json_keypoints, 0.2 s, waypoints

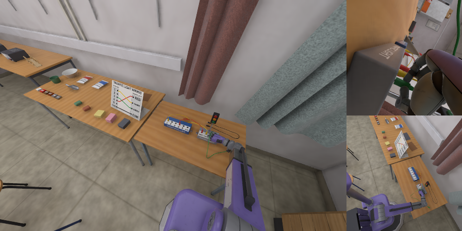R 664 112 68, 82 49 -29, -50 87 5, 0, tips 16 37 104, 19 58 103, 7 32 70, -7 29 65, -16 31 57. Base. Head 23 49. Camera 27 202 927, 61 26 -75, 39 -92 0
{"arm": {"points": [565.1, 53.1, 102.9, 668.9, 103.1, 68.0, 658.9, 120.5, 69.0], "thumb": [16.2, 36.9, 103.7], "index": [19.0, 57.8, 103.4], "middle": [6.9, 32.4, 70.0], "ring": [-7.4, 28.6, 64.6], "little": [-16.4, 30.9, 56.6]}, "base": [0.0, 0.0, 0.000], "head": [0.401, 0.849]}

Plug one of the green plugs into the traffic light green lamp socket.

{"arm": {"points": [565.4, 52.7, 99.1, 669.2, 102.7, 64.4, 659.3, 120.1, 65.3], "thumb": [19.0, 48.4, 95.8], "index": [21.4, 44.6, 94.4], "middle": [6.9, 32.5, 70.1], "ring": [-7.8, 28.0, 64.5], "little": [-15.8, 30.9, 57.0]}, "base": [0.2, 0.0, 0.000], "head": [0.399, 0.849]}
